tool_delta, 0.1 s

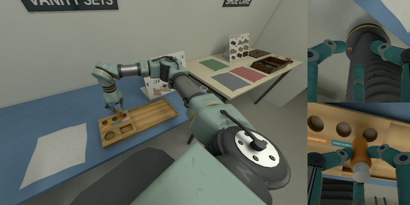R -208 452 395, 0 100 0, 99 0 17, 25, tips 0 -17 146, 19 11 146, -19 11 146. L -445 366 4, 0 100 0, -7 0 100, 43, tips 0 30 147, 25 -15 147, -26 -15 147. Base. Camera 564, 0 70 71, 100 0 0

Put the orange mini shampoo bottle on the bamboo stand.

R488436501500500485485t500520489i475487485m526485484 L500500500500500500501t500500500i501499500m499499500 B500500500
